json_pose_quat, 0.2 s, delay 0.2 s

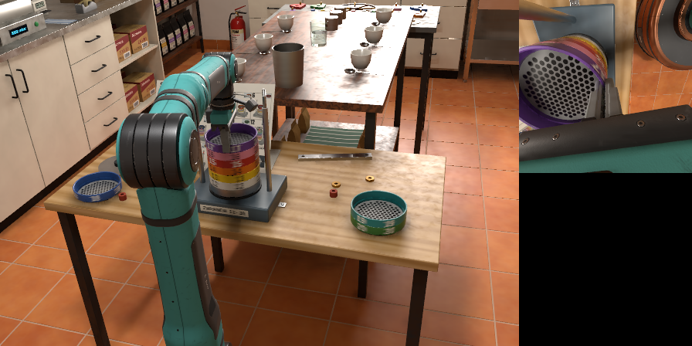R 460 294 219, 0 0 -100, -83 -56 0, 3. Base. Camera -422 -681 876, 62 61 -49, 67 -74 -6
{"arm": {"position": [0.460, 0.294, 0.219], "rotation": [0.000, -0.882, 0.471, 0.000], "gripper": 0.003}, "base": [0.000, 0.000, 0.000]}

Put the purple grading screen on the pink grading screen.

{"arm": {"gripper": 0.026}}
